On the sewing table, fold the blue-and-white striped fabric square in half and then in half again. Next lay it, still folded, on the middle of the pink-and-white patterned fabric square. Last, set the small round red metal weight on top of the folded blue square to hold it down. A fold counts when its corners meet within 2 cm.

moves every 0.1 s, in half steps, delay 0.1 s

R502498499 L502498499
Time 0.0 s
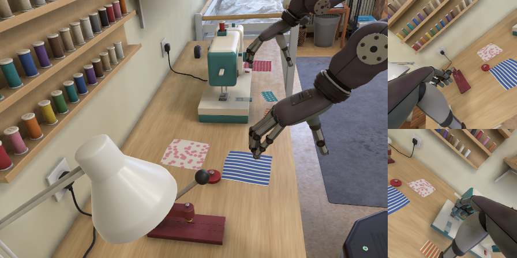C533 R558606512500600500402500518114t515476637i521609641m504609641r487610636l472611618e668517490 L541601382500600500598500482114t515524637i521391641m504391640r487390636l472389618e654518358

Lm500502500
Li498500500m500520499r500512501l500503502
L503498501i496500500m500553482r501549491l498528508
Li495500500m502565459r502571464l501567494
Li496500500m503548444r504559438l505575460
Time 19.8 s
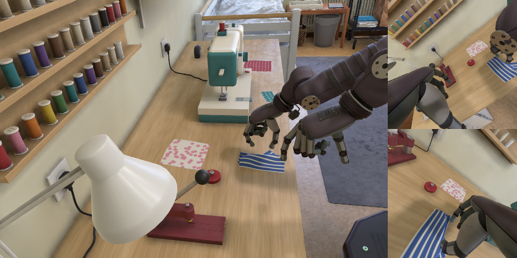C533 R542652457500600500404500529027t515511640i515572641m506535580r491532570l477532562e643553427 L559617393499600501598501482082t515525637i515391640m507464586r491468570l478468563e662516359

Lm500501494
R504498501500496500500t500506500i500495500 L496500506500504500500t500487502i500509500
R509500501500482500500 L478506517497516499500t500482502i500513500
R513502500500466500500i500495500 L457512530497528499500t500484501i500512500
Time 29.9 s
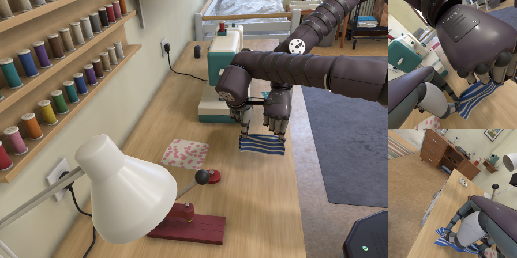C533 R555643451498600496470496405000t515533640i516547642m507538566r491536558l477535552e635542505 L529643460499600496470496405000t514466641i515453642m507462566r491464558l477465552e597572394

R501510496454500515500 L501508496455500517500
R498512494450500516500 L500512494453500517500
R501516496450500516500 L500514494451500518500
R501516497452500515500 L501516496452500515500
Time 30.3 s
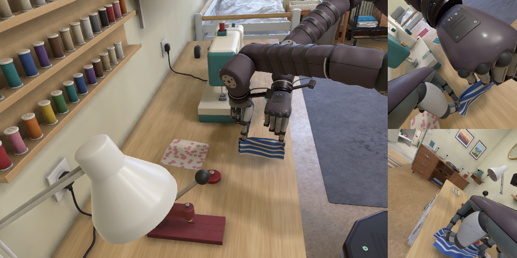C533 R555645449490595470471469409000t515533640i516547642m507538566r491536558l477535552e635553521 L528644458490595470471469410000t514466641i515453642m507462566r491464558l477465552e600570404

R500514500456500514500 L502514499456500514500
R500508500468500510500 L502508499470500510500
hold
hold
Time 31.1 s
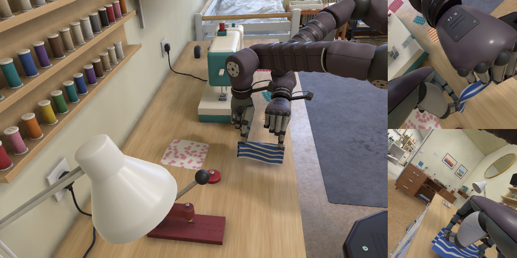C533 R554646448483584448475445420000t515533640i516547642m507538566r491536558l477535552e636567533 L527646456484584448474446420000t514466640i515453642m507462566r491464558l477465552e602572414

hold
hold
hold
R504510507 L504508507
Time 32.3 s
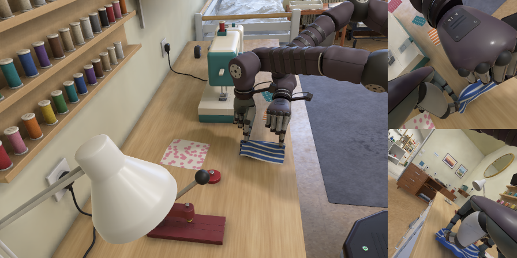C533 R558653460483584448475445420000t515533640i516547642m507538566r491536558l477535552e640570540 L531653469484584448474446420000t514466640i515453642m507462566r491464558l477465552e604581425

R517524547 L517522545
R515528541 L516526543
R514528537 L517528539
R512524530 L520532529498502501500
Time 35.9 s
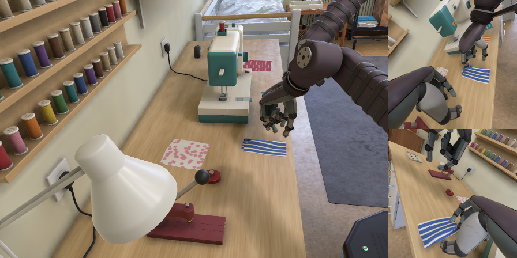C533 R556647476492599490407489464027t515512640i515572641m507535580r491532571l478531563e646530498 L551623431502599489567491426008t515476639i515440641m507465580r491468570l478468562e609586333

R480510498508558491500 L533478418508444504500e558482431
R479512498508560491500 L533478414508442506500e561486434
R477512499508558491500 L531480414508444504500e560490439
R477510499508554493500 L531482419508446504500
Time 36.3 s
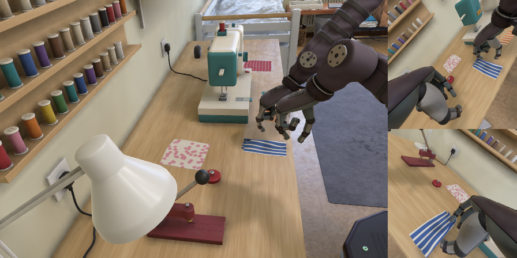C533 R552650476496600495400496499027t515512640i515572641m507535580r491532571l478531563e642532467 L556620416501600495588497453008t515476639i515440641m507465580r491468570l478468562e620583321

R481508500508548493500 L527486433508454504500
R485508499507540496500 L522488445505462503500
R489506499505528496500 L518492463503474501500
R496504499
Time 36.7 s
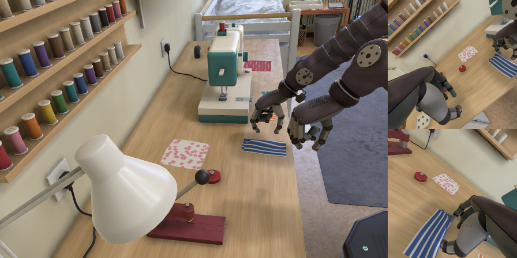C533 R549652476499600499404499527027t515512640i515572641m507535580r491532571l478531563e641543440 L560618405500600500598500478008t515476639i515440641m507465580r491468570l478468562e628581315

hold
hold
L503498501
hold
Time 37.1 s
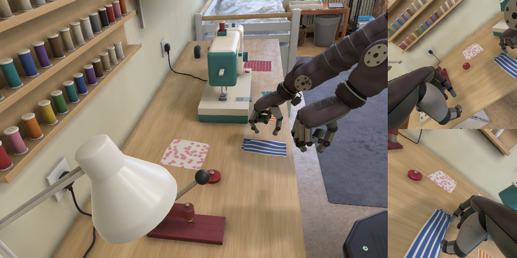C533 R549652476500600500405500531027t515512640i515572641m507535580r491532571l478531563e641545438 L561617403500600500598500482008t515476639i515440641m507465580r491468570l478468562e628580314

R489498506501500504500
R465500515502500508500
R435504527504500511500
R415512538505500515500
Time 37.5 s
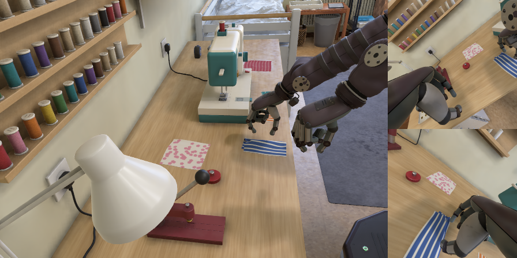C533 R543653478496600501405496531027t515512640i515572641m507535580r491532571l478531563e638548439 L561617403500600500598500482008t515476639i515440641m507465580r491468570l478468562e628580314

R412520539505500517500
R421524534505500515500
R443526525502500512500
R469526514501500508500
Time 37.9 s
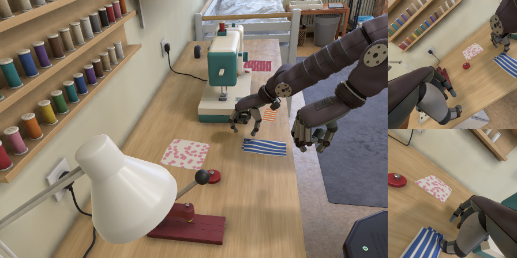C533 R528657484489599504405488530027t515512640i515572641m507535580r491532571l478531563e629556443 L561617403500600500598500482008t515476639i515440641m507465580r491468570l478468562e628580314

R490526509
R500526506
R502522508
R502518508
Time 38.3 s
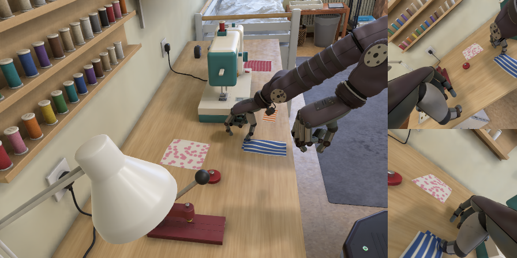C533 R527661485487599504406486530027t515512640i515572641m507535580r491532571l478531563e627559446 L561617403500600500598500482008t515476639i515440641m507465580r491468570l478468562e628580314

R502512506
R504508505
R503504503
hold
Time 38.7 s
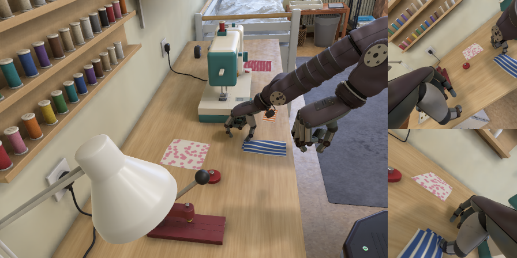C533 R527663485487599504406486530027t515512640i515572641m507535580r491532571l478531563e626559447 L561617403500600500598500482008t515476639i515440641m507465580r491468570l478468562e628580314

hold
R503494501
R503482497t500499499
R502470487
R500464475
R499472452
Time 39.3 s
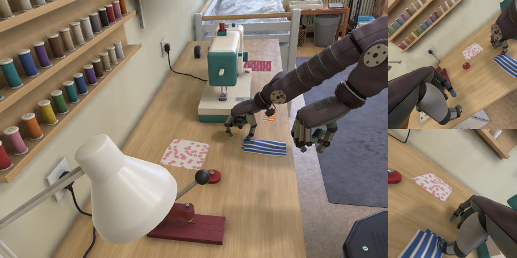C533 R527660484487599504406486530028t515511639i515572641m507535580r491532571l478531563e628558444 L561617403500600500598500482008t515476639i515440641m507465580r491468570l478468562e628580314

R498486435t500500501
R496504430
R496516442
R499526465
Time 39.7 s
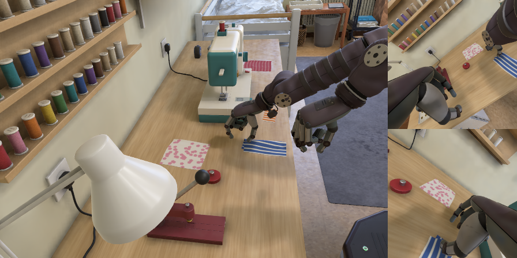C533 R526658473487599504406486530028t515511640i515572641m507535580r491532571l478531563e631563434 L561617403500600500598500482008t515476639i515440641m507465580r491468570l478468562e628580314

R499526484
R500522494
R502516499
hold
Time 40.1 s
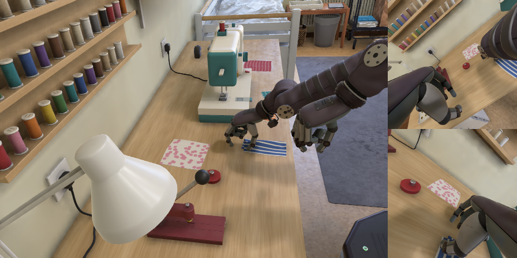C533 R526663470487599504406486530028t515511640i515572641m507535580r491532571l478531563e630566432 L561617403500600500598500482008t515476639i515440641m507465580r491468570l478468562e628580314

R503504503
R501504508
R500502513
R499502517
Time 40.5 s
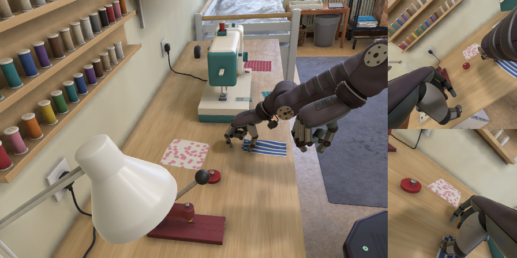C533 R525663470487599504406486530028t516511640i515572641m507535580r491532571l478531563e630566433 L561617403500600500598500482008t515476639i515440641m507465580r491468570l478468562e628580314

R498502520
R498502521t499501500
R498502520t499501499
Rt498501499
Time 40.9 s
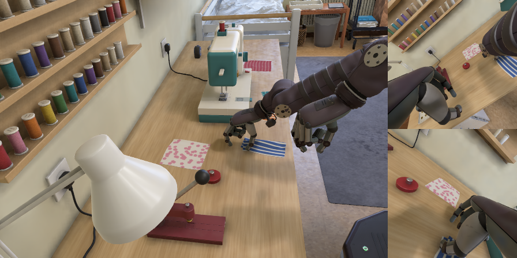C533 R525663473487599504406486530027t516511640i515572641m507535580r491532571l478531563e629565436 L561617403500600500598500482008t515476639i515440641m507465580r491468570l478468562e628580314

hold
hold
R503490501
R504480501t499499501
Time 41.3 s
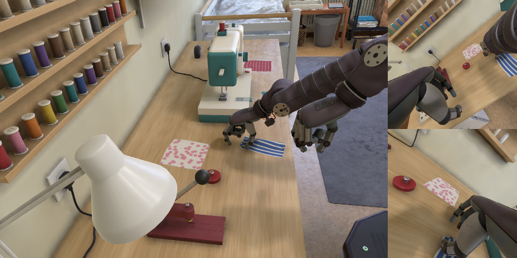C533 R524663474487599504406486530026t514512639i515572641m507535580r491532571l478531563e628565436 L561617403500600500598500482008t515476639i515440641m507465580r491468570l478468562e628580314

R504464501t500499501
R507456502500498500500t501495501i500505500
R508464504504484499500
R511478507506466498500
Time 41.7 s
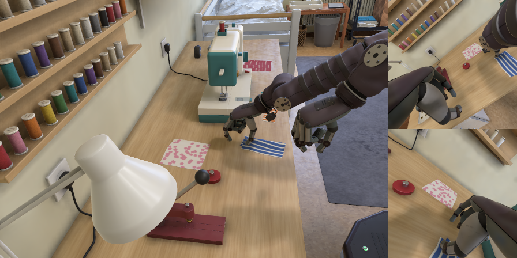C533 R525657474487599504405486528032t515508640i515576641m507535580r491532571l478531563e630560437 L561617403500600500598500482008t515476639i515440641m507465580r491468570l478468562e628580314

R513488508508446498500
R516490510510430497500
R516486510512422498500
R516484510512418498500
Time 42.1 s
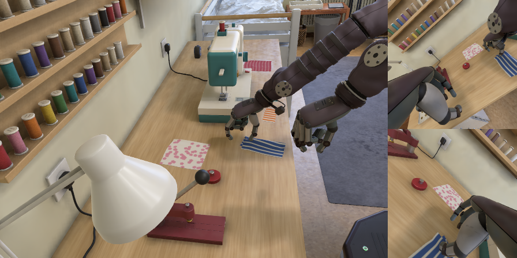C533 R528656476488599506401488490034t515507640i515577641m507535580r491532571l478531563e629546464 L561617403500600500598500482008t515476639i515440641m507465580r491468570l478468562e628580314

R516484510512416498500
R514488510510416499500
R514492512510418499500
R515494514510418499500e499536616
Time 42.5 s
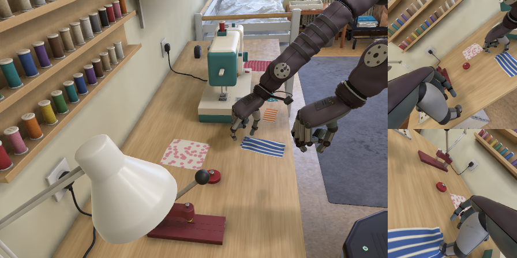C533 R530655477486599507418492443034t515507640i515577641m507535580r491532571l478531563e629545493 L561617403500600500598500482008t515476639i515440641m507465580r491468570l478468562e628581314

R517498513510422497500e495542588
R516500512510428497500 L502498499
R516502510508438498500
R513502506506452498500
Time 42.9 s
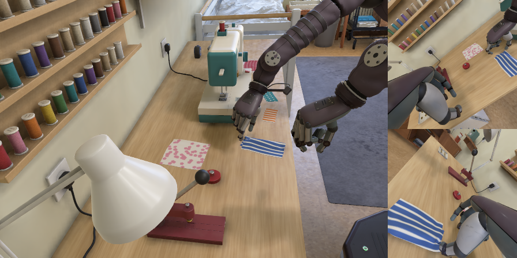C533 R532655479484598507450498413034t515507640i515577641m507535580r491532571l478531563e628551506 L561617403500600500598500482008t515476639i515440641m507465580r491468570l478468562e628580314

R508502506504470499500
hold
hold
L503498501
